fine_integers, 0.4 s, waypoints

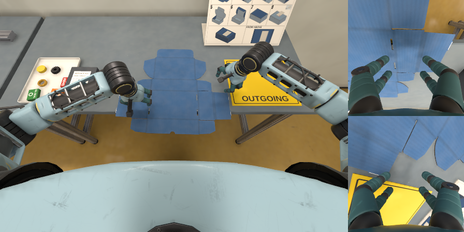R 528 -235 875, 32 8 -94, 83 46 32, 62, tips 19 -39 131, 19 40 131, -19 36 131, -19 -37 131. L 426 149 881, 26 -1 -97, 1 100 0, 66, tips 19 41 131, 19 -41 131, -19 -39 131, -19 39 131. Base. Head 0 66. Camera 112 0 1418, 41 0 -91, 0 -100 0
52782,-23519,87503,14798,24752,3450,6237,1882,-3883,13116,1857,3974,13133,-1857,3641,13118,-1857,-3684,13120,42572,14889,88076,188,28824,-85,6593,1886,4065,13115,1857,-4149,13085,-1857,-3947,13141,-1857,3949,13084,0,0,0,1,11512

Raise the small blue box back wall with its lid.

54942,-24660,89008,26277,19581,6197,4802,1887,-3577,13099,1857,3565,13125,-1857,3600,13122,-1857,-3544,13022,34337,6488,86050,384,31394,39,5510,1886,3557,13116,1857,-3577,13078,-1857,-3449,13141,-1857,3450,13084,18,12,2,0,11508
